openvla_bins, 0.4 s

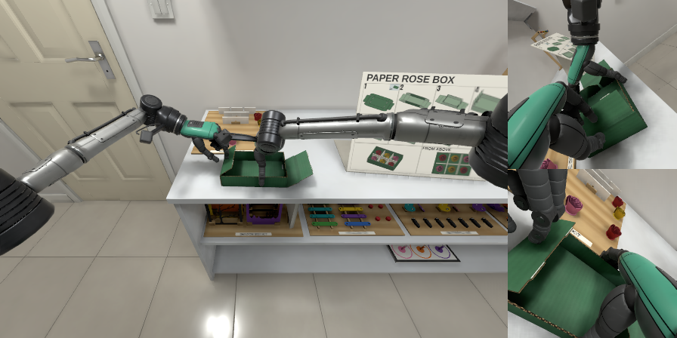R 23 -5 580, 0 74 68, 2 -68 74, 96, tips 15 -23 117, 21 119 115, 4 117 119, -13 121 112, -29 110 99. L -101 -37 559, 38 69 61, -92 27 27, 9, tips 15 -29 124, 16 -62 125, 6 -43 75, -10 -40 66, -21 -39 60. Base. Head 0 27. Camera 1192, 0 -74 -67

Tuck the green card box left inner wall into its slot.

128 128 128 128 128 128 255 128 129 128 128 127 129 128 128 128 128 128 128 128 128 128 129 130 129 128 127 129 28 128 128 128 127 126 129 128 128 128 128 128 128 128 128 128 128 128 128 128 128
